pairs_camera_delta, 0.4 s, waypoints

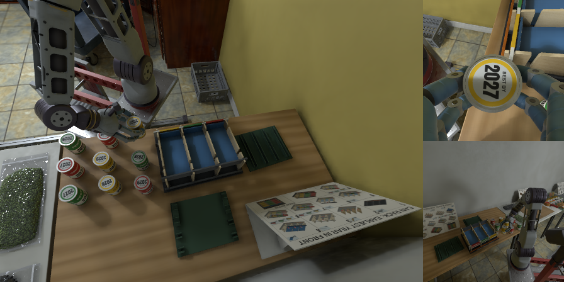R -291 -54 726, 50 8 86, 48 81 -35, 41, tips 18 -29 146, 18 28 146, -18 30 146, -18 -30 146. Base. Camera 1561, 12 -46 -88

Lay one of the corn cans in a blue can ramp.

position x=+38 y=+4 z=-14 rotation rx=-12.1 ry=-18.6 rz=+13.9 grip=-15 thumb thumb_x=+0 thumb_y=+8 thumb_z=-2 index index_x=+0 index_y=-12 index_z=-3 middle middle_x=+0 middle_y=-15 middle_z=-4 ring ring_x=+0 ring_y=+14 ring_z=-3 | base forward=+0 left=+0 turn_left=+0.0
